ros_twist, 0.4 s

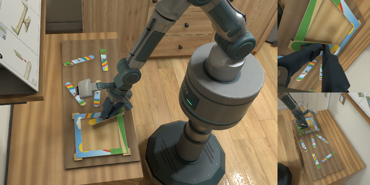R 583 47 73, 35 4 -94, 93 7 35, 8. Camera 800 729 1143, -29 -55 -78, -94 34 10

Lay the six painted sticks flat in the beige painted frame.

twist: {linear: {x: 0.052, y: 0.101, z: -0.009}, angular: {x: 0.00, y: 0.00, z: -0.37}}
gripper: {position: 0.008}
